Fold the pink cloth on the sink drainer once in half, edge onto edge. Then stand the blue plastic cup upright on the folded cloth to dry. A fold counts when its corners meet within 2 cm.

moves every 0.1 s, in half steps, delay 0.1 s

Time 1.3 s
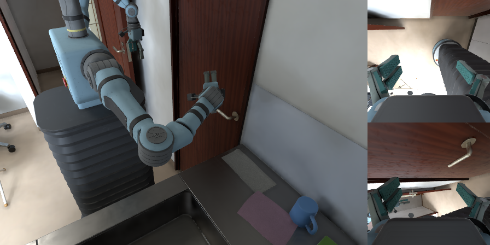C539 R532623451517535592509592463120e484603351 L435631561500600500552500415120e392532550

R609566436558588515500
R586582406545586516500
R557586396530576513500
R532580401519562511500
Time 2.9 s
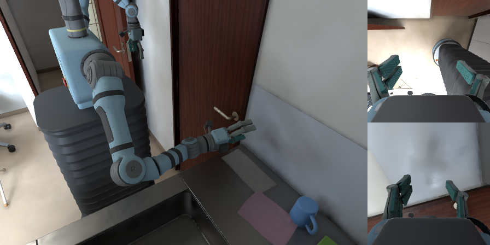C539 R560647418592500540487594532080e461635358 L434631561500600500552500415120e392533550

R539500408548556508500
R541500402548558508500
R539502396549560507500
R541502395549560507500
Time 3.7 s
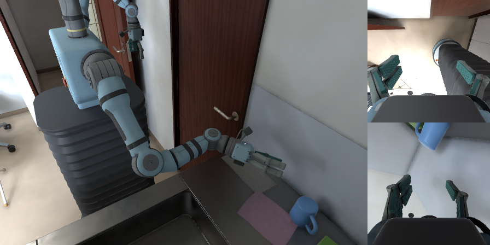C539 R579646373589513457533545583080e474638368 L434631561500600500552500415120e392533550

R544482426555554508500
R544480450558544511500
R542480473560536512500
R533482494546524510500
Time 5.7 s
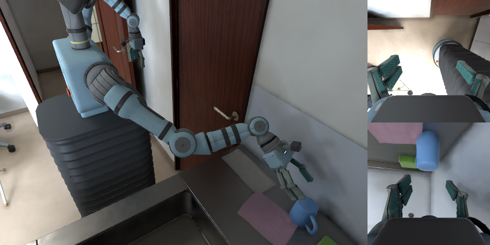C539 R594653360560558445567500574080e501631384 L434643561500600500552500415120e393543550

R500538500e500540500 L500538500e498540499
R499538502e500540500 L500538500e498540499
R499536502e500540500 L500538500e498540499
R500530500e501538498 L500530500e493538495
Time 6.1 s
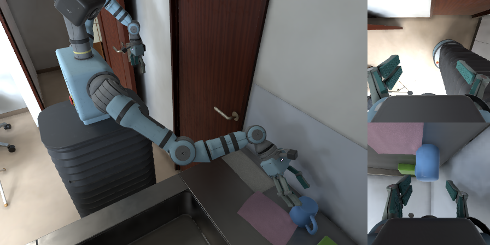C539 R594661360561558445567500574080e501640384 L434652561500600500552500415120e392552550

R500514500e503522499 L500514500e493522495
R498502499
L497500501
hold
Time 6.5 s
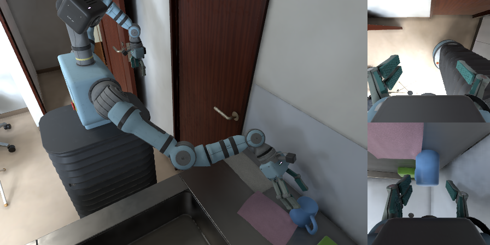C539 R594665360561558445567500574080e501645384 L435656561500600500552500415120e392557549

hold
R507508490500498500500
R515516479500494500500
R525524471
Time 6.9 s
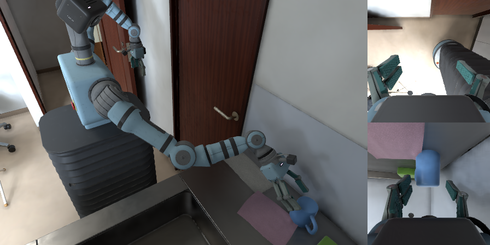C539 R595666358561558446566501575080e501645384 L434656561500600500552500415120e391557550

R529528469501496498500
R527526475
R520518485
R510510492498500499500
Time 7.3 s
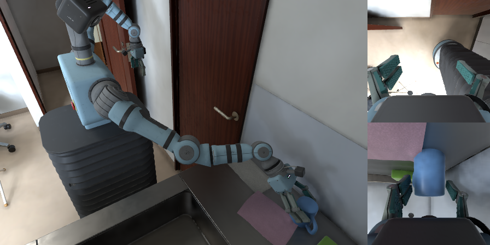C539 R601672352562558448564500577080e504640386 L434656561500600500552500415120e391557550

R503502499
hold
hold
R500500500500500500475
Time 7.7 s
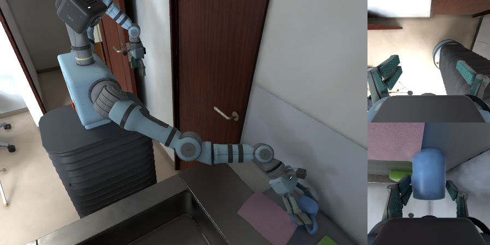C539 R602672352563557447564500577080e506639388 L434656561500600500552500415120e391557550

hold
hold
hold
hold
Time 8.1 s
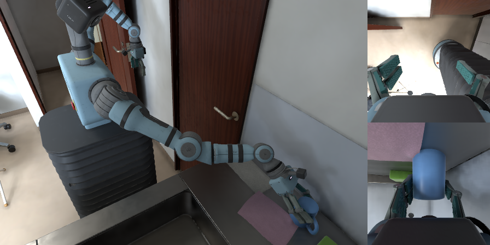C539 R602673352563557447564500577064e506639388 L434656561500600500552500415120e391557550

hold
R500496500 L500496500
R500484500e500484500 L500484500e500482500
R498466499e498466499 L500466500e500466500
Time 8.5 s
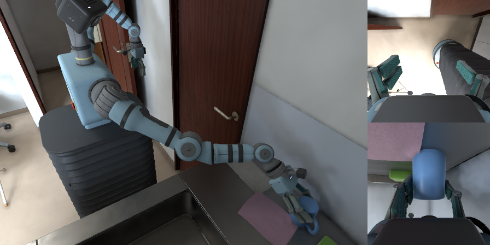C539 R602672352563558447564500577064e506639388 L434655561500600500552500415120e391557550

R498452499e499456497 L500452500e501454498
R497448501e499456497 L498450499e498454496
R499454502e500460500 L498456499e498458499
R500456500e500458500 L500458500e500458500
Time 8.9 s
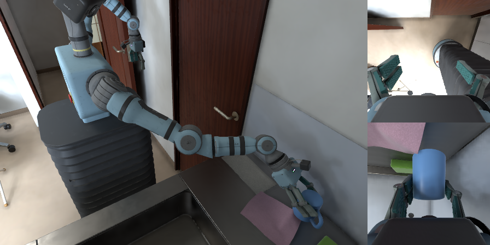C539 R602662352563558447564500577064e506630387 L434645561500600500552500415120e391549549

R500464500e500460500 L502464501e503460502
R500476500e501464503 L500476500e505468506
hold
hold
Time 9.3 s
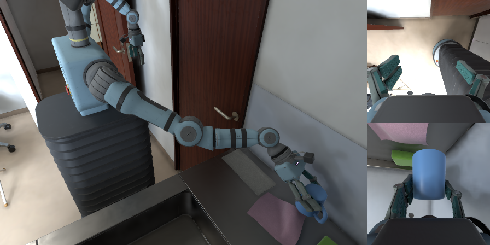C539 R602655352563557447564500577064e506622388 L434639561500600500552500415120e392540549

hold
hold
hold
hold
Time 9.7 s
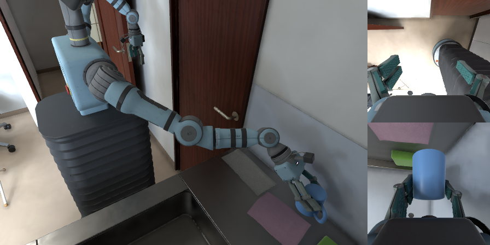C539 R602655352563558447564500577064e506621388 L434639561500600500552500415120e392540550

L499498502498496499500
L502500501495492494500
L503500499488484489500
L503500499484478484500
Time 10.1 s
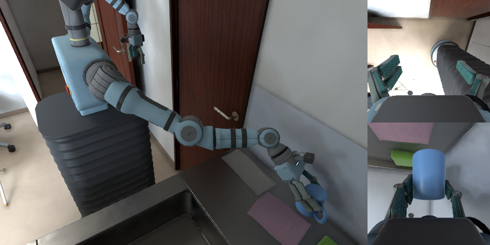C539 R602656351563558447564500577064e506621388 L435639561504600497556495417120e390541551

L504500498479472481500
L506502495471466478500
L511504491466464475500
L516504487460462473500
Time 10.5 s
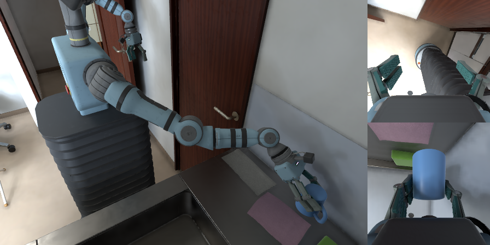C539 R602655352563558447564500577064e506621388 L436639560521596481570472435120e376550558

L520502482456462472500
L525500478450464473500
L530500474446468473500
L533498469444470472500e456646504
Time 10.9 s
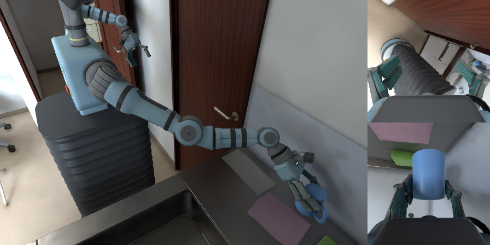C539 R602655352563557447564500577064e506621388 L441639556548577459575439473120e359573564

Re500500500 L538492465445476474500e468648490
L540488462444480476500
L540486462447486478500
L539480464450490478500
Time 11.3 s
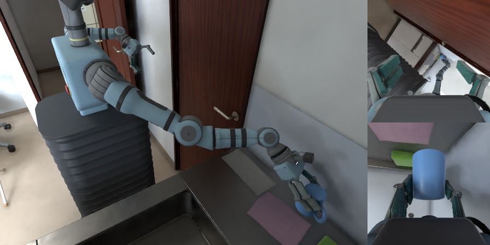C539 R602655352563557447564500577064e506622388 L449637548569545443563424515120e352604563

L535482466455494481500
L530482470462496484500
L526482476470498487500
L518486484478500490500
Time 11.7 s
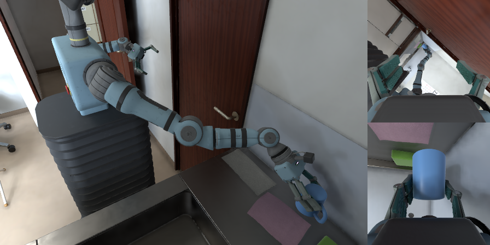C539 R602655352563558447564500577064e506621388 L457633541575517436552425542120e357627557

L510492490487500494500
L503496495494500498500
hold
hold
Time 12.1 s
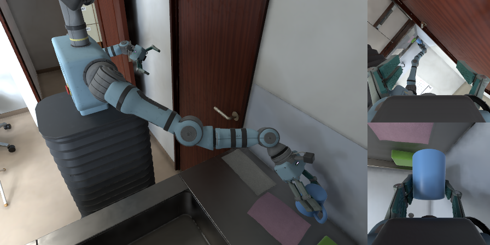C539 R602655352563557447564500577064e506621388 L459632539575508435550428548120e360634554

R479486503512510501500 L502500497501500498460
R456474508526522501500 L506498492501502498460
R433466527543530500500 L510496485503504499460
R418464548558534501500 L515496481504506498460
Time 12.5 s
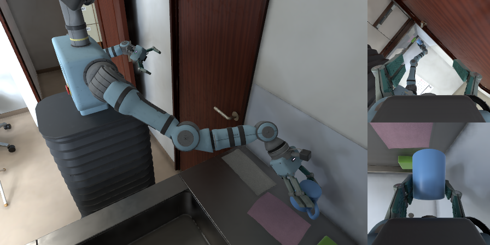C539 R595652354558564449572490569064e503624384 L460632538575508434550427547099e361635554

R415468571565532504500 L523496477507506497460
R417474589567530505500 L529494471507508497467
R422480597568530507500 L531494468506508499500
R422484600567530512500 L533496467506508499500
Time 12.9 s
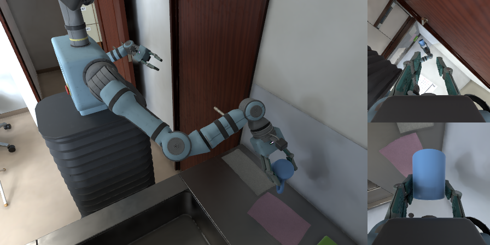C539 R578645370550582471584463539064e497623371 L465631532571509430551424541036e370642551

R422488600564532517500 L534494465507508500500
R422492600561536520500 L534494465507508500500
R421494601561540525500 L533494467506506499500
R423494598559542531500 L531496468507506497500
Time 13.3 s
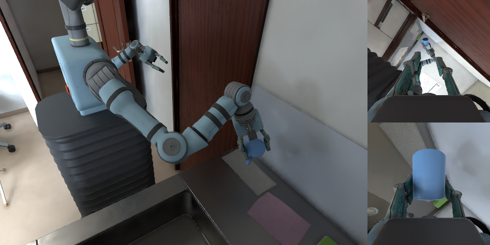C539 R561642392538593499593462497063e495619365 L473630524567512426552422535036e384649546

R423494598557544534500 L531496465508508498500
R423494598554546537500 L534494465507508500500
R428494594549544541500 L533494467507506500500
R430492595546544546500 L531494465507508500500
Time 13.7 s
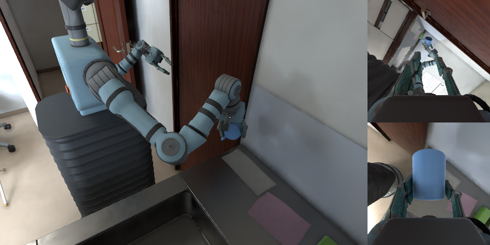C539 R545641413521594526589493456063e494619364 L480629517562515423553420528036e397653539

R435490596542544548500 L531494465507508500500
R435488599540544551500 L533494467508508498500
R436488601536542554500 L533496467508508498500
R435486606535542555500 L533496467510508500500
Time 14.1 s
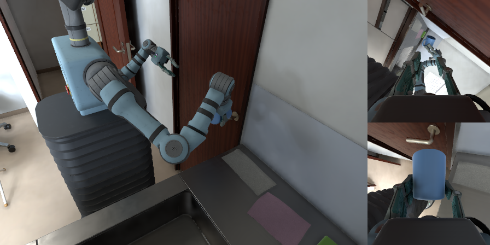C539 R531639434502587550564537433063e495624370 L487627509557518420554418520036e411653532

R437484607532538556500 L530494467510508500500
R436480609529534556500 L528494470510508500500
R436476611527532557500 L524496475510508500500
R439476606525528551500 L518498481507506500500
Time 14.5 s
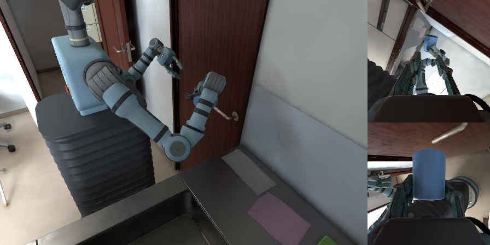C539 R517636457486572568522570432063e496635383 L494626502552523418554417511036e423651525

R453480579518518537500 L511498488504502501500
R467484552512510525500 L507498493503502499500
R481488531509506516500 L503498495
R491494516506504509500 L502500497
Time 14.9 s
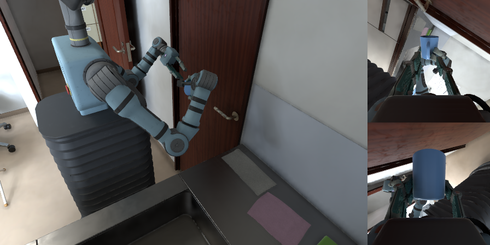C539 R508632473479559578495579439063e494643398 L497626499549526417555416507036e428648522

R495498507 L501500498
hold
hold
hold
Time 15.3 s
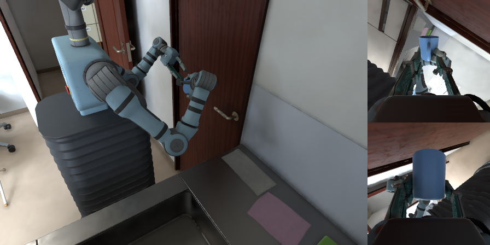C539 R507632474479557579492580440063e493645399 L497626499550526417555416507036e428648522

hold
L505502489
L511506476502500501500
L517508468
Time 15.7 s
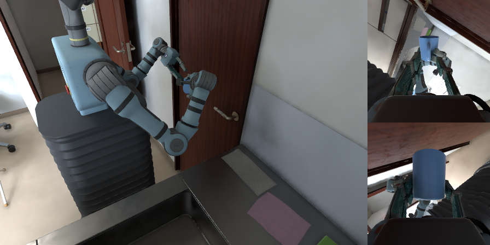C539 R507632474479557579492580440063e493645399 L498627497550526417555416507036e428648521

L519508462
L518508466
L514508473
L506504487
